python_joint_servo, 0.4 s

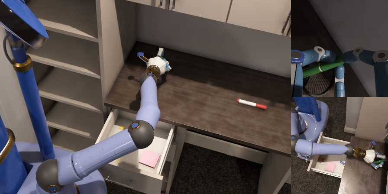R joints -29 67 72 86 37 -16 -37, 245 734 890, -3 95 -30, 86 17 48, 15, tips 0 -16 132, 12 7 132, -14 8 132. Torso joints 349. Camera 517 -525 2072, -17 64 -75, 95 30 4
arm.servo_j([-0.505, 1.165, 1.258, 1.499, 0.647, -0.273, -0.651])
arm.gripper.move(0.015)
arm.move_thumb(0.000, -0.016, 0.132)
arm.move_index(0.012, 0.007, 0.132)
arm.move_middle(-0.014, 0.008, 0.132)
torso.move(0.349)

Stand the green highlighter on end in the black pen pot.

arm.servo_j([-0.505, 1.164, 1.257, 1.498, 0.647, -0.273, -0.652])
arm.gripper.move(0.016)
arm.move_thumb(0.000, -0.018, 0.132)
arm.move_index(0.013, 0.007, 0.132)
arm.move_middle(-0.015, 0.008, 0.132)
